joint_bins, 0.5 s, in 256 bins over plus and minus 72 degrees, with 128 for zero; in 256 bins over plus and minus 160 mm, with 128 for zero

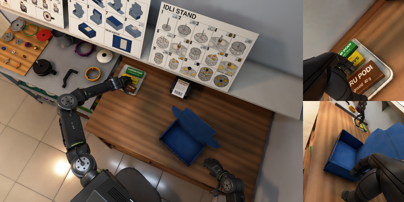R joints 82 63 -87 107 106 -56 -37, 482 -193 954, 0 0 -100, 27 96 0, 35, tips 13 16 105, 18 63 105, 4 63 105, -11 63 102, -23 65 91. L joints 80 73 -106 82 66 -36 43, 535 496 836, -6 -2 -100, -95 -29 6, 55, tips 12 -6 104, 18 -73 105, 4 -73 105, -10 -73 102, -23 -73 92. Torso joints 712. Base. Camera 223 -40 2122, 25 26 -93, 71 -71 0

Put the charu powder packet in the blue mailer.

128 128 128 128 128 128 128 111 128 128 128 128 128 128 128 128 128 128 128 128 128 128 128 126 127 128 126 128 130 129 151 128 123 128 128 133 128 128 133 128 128 133 128 128 133 128 128 128 128 128
